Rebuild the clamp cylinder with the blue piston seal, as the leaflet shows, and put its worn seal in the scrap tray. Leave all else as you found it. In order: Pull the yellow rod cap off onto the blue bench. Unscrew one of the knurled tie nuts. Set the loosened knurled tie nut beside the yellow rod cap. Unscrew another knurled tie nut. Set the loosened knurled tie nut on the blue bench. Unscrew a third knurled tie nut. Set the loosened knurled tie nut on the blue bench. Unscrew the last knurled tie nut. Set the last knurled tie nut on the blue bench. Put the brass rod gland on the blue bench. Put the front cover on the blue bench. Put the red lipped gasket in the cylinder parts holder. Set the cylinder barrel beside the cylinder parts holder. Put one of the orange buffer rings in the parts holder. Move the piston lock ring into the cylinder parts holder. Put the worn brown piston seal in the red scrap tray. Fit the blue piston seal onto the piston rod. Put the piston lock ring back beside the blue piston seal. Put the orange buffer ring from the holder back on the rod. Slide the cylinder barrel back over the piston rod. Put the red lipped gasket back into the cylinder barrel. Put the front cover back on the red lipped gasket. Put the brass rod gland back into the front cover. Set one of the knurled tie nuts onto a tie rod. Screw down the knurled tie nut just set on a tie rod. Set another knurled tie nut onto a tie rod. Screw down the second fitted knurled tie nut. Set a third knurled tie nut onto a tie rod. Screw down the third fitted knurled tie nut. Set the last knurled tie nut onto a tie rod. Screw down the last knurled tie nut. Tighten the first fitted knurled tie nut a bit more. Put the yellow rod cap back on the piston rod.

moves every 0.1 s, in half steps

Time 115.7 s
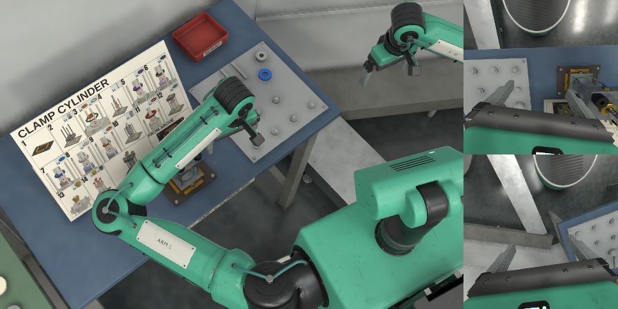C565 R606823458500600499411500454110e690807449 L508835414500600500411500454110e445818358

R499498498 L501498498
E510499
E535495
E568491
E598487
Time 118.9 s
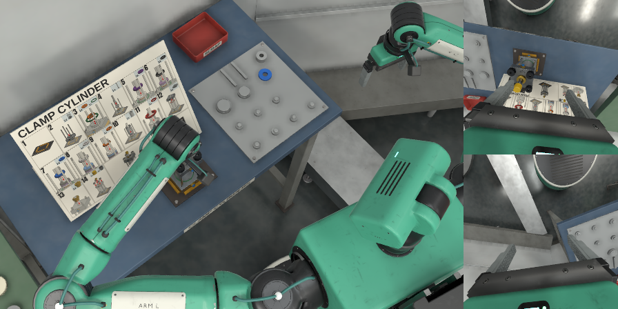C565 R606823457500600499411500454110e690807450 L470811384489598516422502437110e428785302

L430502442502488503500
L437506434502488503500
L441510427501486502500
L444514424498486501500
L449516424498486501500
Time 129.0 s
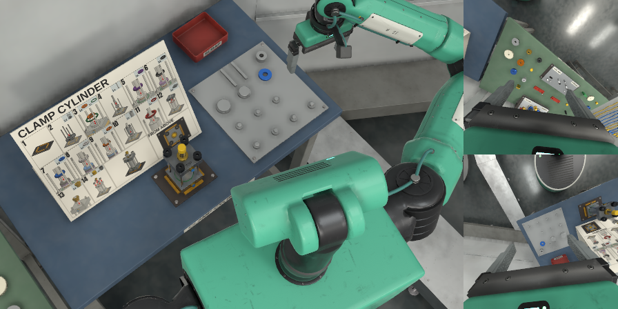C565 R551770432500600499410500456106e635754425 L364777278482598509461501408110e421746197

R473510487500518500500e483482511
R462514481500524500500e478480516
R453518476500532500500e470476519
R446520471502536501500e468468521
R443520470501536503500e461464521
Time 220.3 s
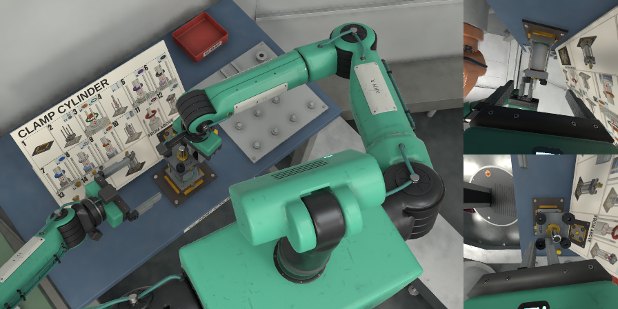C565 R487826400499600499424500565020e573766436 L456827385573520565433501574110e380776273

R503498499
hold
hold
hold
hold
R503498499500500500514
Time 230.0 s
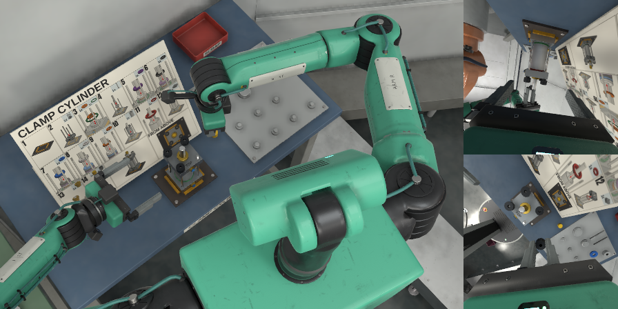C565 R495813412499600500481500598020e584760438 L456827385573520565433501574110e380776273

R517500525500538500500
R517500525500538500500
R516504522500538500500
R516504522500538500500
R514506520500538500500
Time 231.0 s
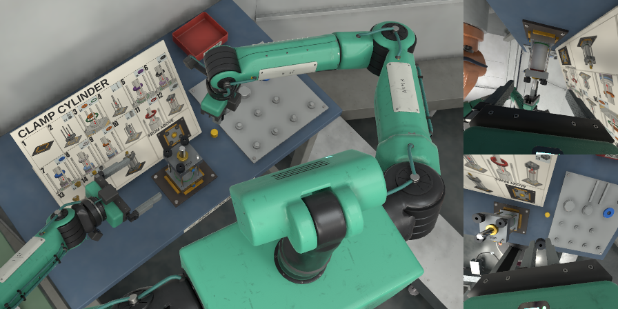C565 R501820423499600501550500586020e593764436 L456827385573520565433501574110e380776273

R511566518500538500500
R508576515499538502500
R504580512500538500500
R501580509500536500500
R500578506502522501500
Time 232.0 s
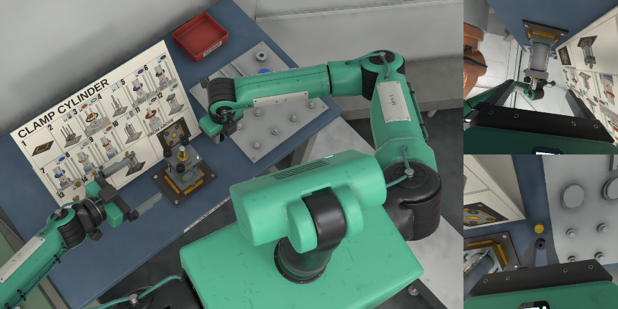C565 R502857427500600501577500563020e593782431 L456827385573520565433501574110e380776273

R499516496
hold
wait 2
R503500499
R504502499
R504504499
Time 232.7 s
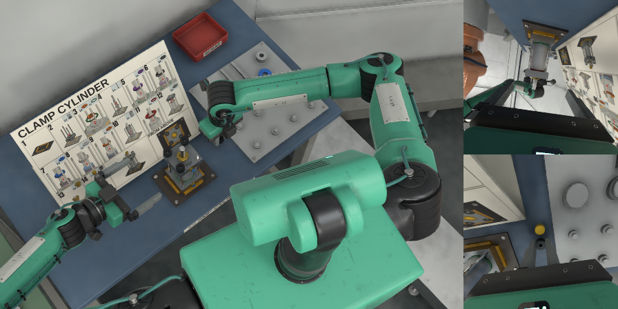C565 R502859427499600501577500563020e593783430 L456827385573520565433501574110e380776273

R503504499
R503504499
R503502499
hold
R501500498
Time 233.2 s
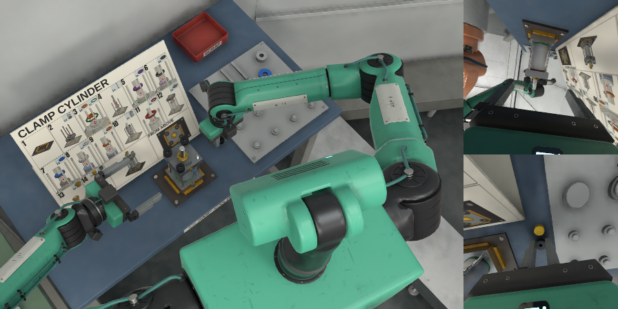C565 R502860427499600501577500563020e593784430 L456827385573520565433501574110e380776273

hold
hold
R503500499
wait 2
R502500501
hold
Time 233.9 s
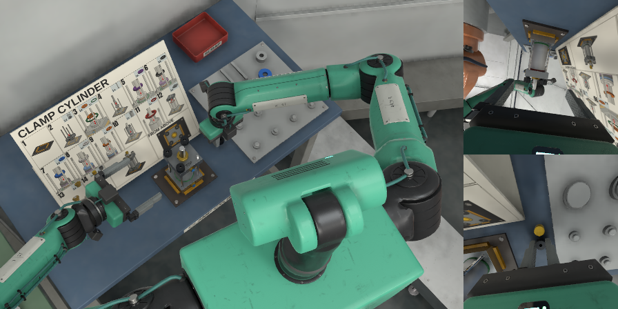C565 R502860427499600501577500563020e593784430 L456827385573520565433501574110e380776273

R502502501
R503498499
hold
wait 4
R501498498499500502515
R501498498499500502509
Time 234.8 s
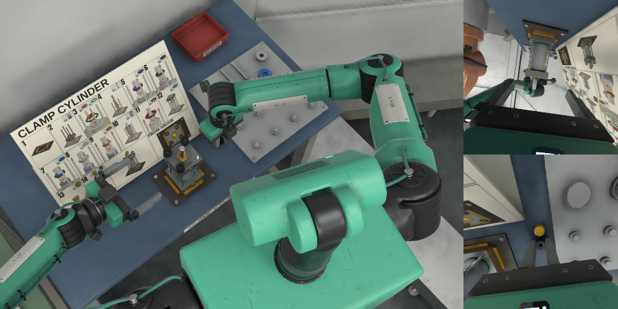C565 R502860427499600501577501563029e593784430 L456827385573520565433501574110e380776273

R503498499500500500500
hold
hold
hold
R501486498
R501470496500500500504
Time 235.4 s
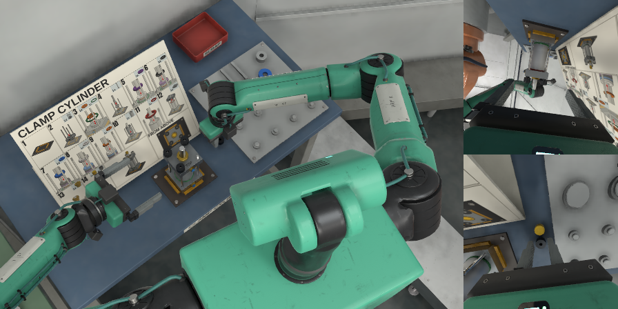C565 R502858427499600501577500563029e593784430 L456827385573520565433501574110e380776273

R503452497
R507438498
R507426498500500500497
R506420496
R499416496
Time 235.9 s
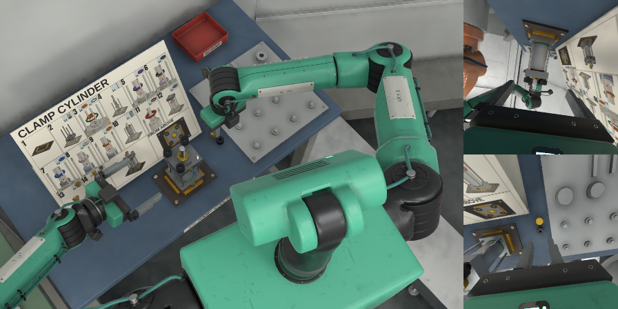C565 R503841426499600501577500563030e596777432 L456827385573520565433501574110e380776273

R494418492
R491416489500502500500
R489416483500504500500
R484418480500504500500
R475424473500504500500
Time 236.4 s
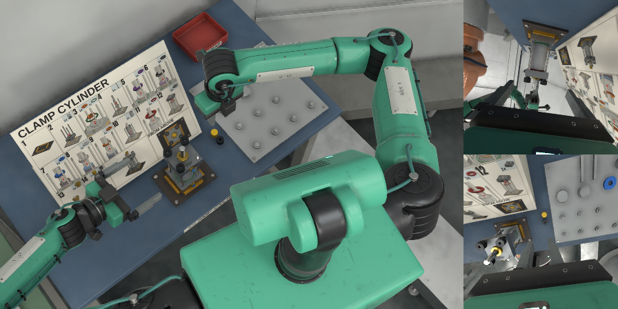C565 R499819422499600501579500562030e592769435 L456827385573520565433501574110e380776273

R461440466500506500500e448474510
R447460457498508499500
R436480451498508499500
R433494450500508500500
R433500450500508500500
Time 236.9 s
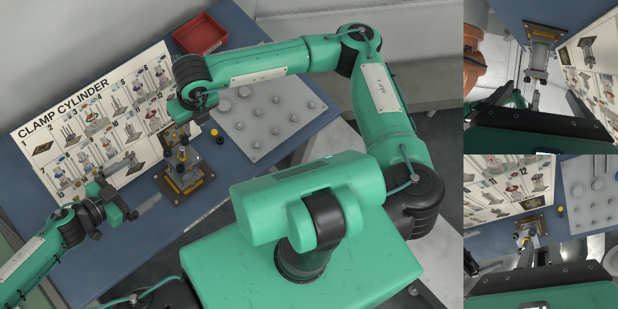C565 R483812411499600501583500556030e575766436 L456827385573520565433501574110e380776273

R434504452500508500500
R440510454500508500500
R448518459501508503500
R472536476501506503500
R494548492499504502500
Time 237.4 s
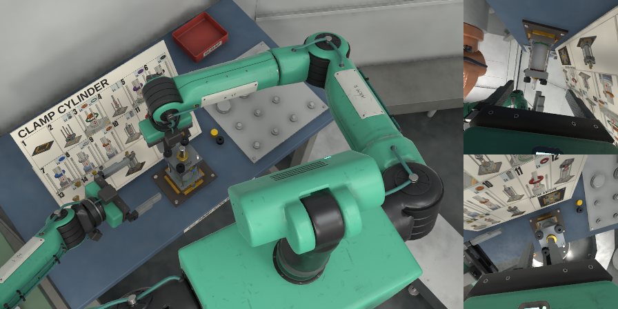C565 R470818401499600501586500550030e559769432 L456827385573520565433501574110e380776273

R503544499500504500500
R502530501
R501514498
R503504499
hold
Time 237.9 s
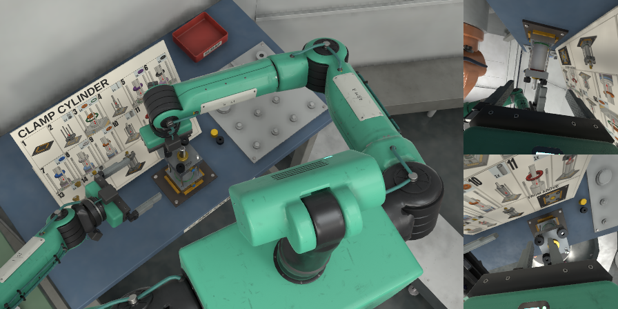C565 R470824401500600501587500549030e559773431 L456827385573520566433501574110e380776273

hold
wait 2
R501500498
R498500499
R498502499
R500504500
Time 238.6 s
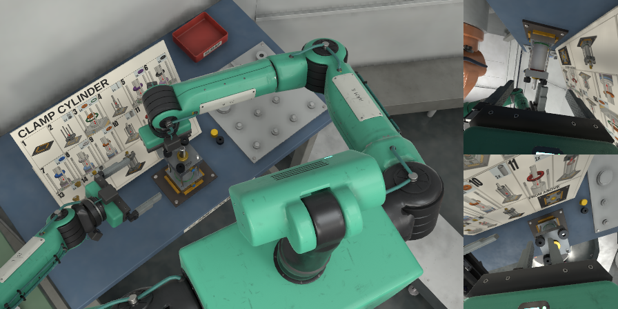C565 R470825402500600501587500549030e558773431 L456827385573520565433501574110e380776273

R501506498
R500506500
R500506500
R500504500
R501502498
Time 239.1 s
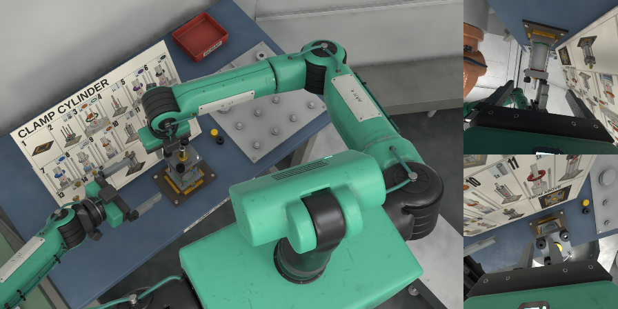C565 R469827402500600501587500549030e558774430 L456827385573520565433501574110e380776273

R503502499
hold
hold
hold
R503498499499500502497
hold
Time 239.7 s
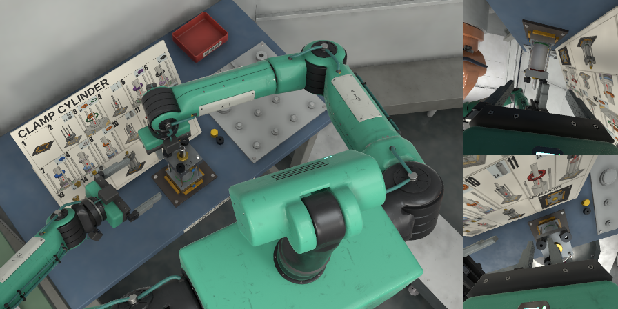C565 R469827402499600501587501549027e558774430 L456827385573520565433501574110e380776273

R503498499500500500485
hold
hold
hold
R501498498500484500492
R501496498500454500500
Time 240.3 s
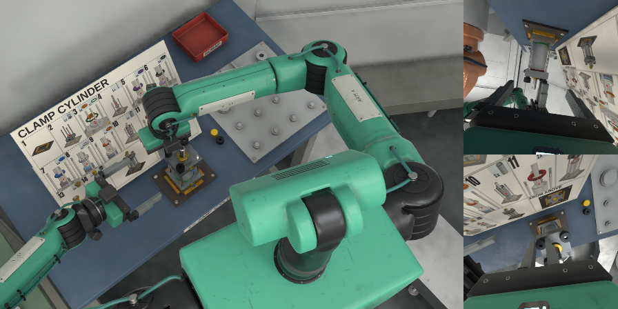C565 R469827402499600501585500552020e558774430 L456827385573520565433501574110e380776273

R503496499500424500500
R503498499502402501500
R503498499502390501500
R503498499502386501500
R504498499502386501500
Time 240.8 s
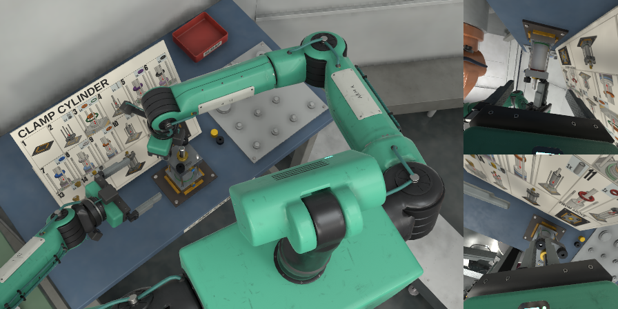C565 R469827401499600500514500599020e557768432 L456827385573520566433501574110e380776273

R504498499502386501500
R504500499502388501500
R504498501502390501500
R504498501502416501515
R502498501500460500507
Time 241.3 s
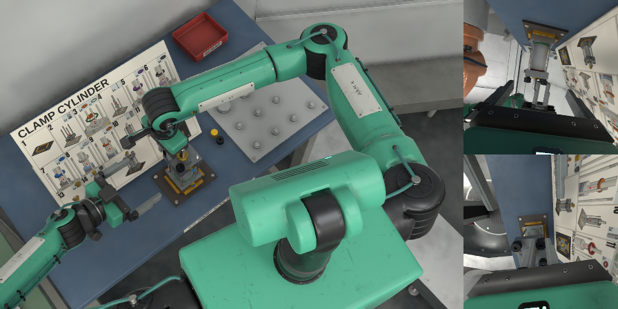C565 R469827401498600499427499569020e557762433 L456827385573520566433501574110e380776273

R502498501500490500500
hold
R503498499502516501500
R503498499500546500500
R503498499500576500500
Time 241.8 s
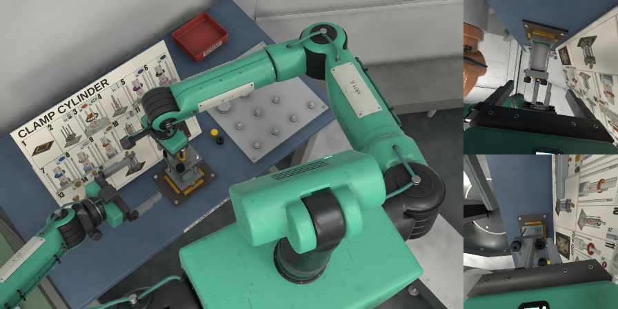C565 R469827401499600500435499576027e557763433 L456827385573520565433501574110e380776273

R503498499500600500500
R503498499500612500500
R503500499500614500500
R503500499499614502500
R504500499499614502500
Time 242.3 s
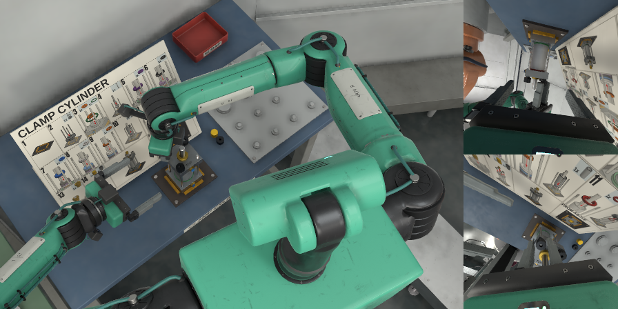C565 R469827402499600501527500596027e557769432 L456827385573520565433501574110e380776273

R505498497498612499500
R505498497498608499500
R503498499500584500500
R503500499500542500500
hold
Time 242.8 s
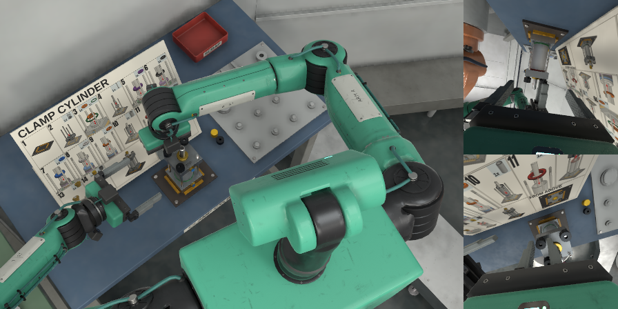C565 R469827401499600500587501549027e558774430 L456827385573520565433501574110e380776273

hold
R503498499500500500487
hold
hold
hold
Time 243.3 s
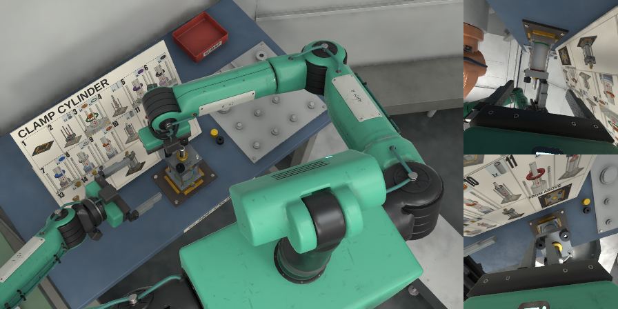C565 R469827401499600500588501548020e558774430 L456827385573520565433501574110e380776273

R503498499502482501492
R503498499502452501500
R503498499502424501500
R502498501500402500500
R502498501500390500500
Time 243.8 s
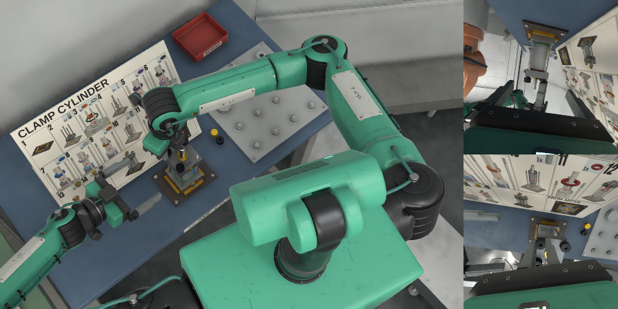C565 R469827402499600500544500590020e558771431 L456827385573520565433501574110e380776273

R502498501502386501500
R500498500502386501500
R500498500502384501500
R500498500502386501500
R501498498501392503500
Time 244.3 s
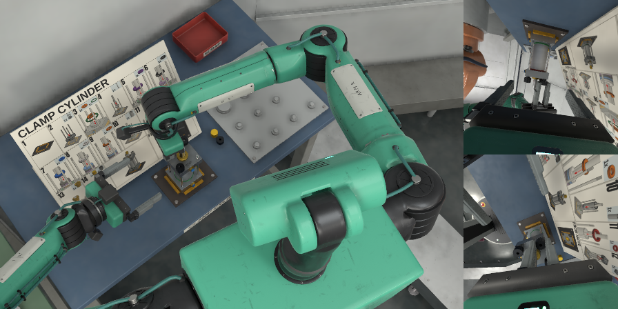C565 R469827401499600500445500584020e557764433 L456827385573520565433501574110e380776273

R501498498501418503500
R501498498501458503500
hold
R501498498500500500500
hold
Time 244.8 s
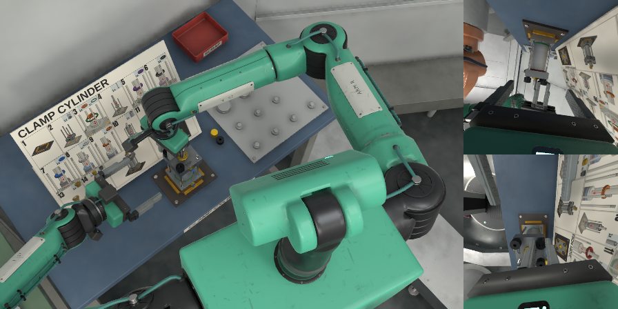C565 R469827401499600500424499565020e556762433 L456827385573520565433501574110e380776273

hold
R503498499499500502515
R503498499499500502508
R503498499500502500500
R503498499
